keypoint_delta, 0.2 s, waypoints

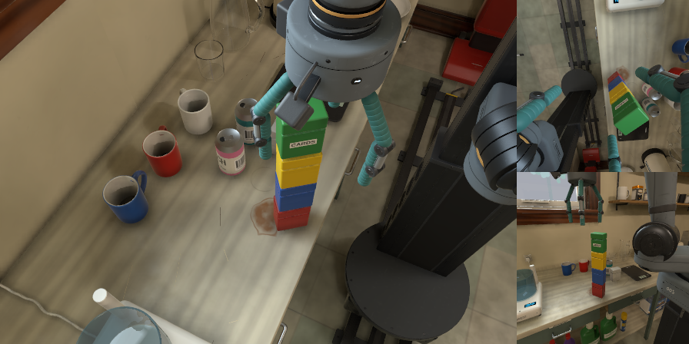R 70 439 305, 0 100 0, -98 0 -20, 128. Camera 885, -2 85 52, 100 2 0

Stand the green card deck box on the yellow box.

done
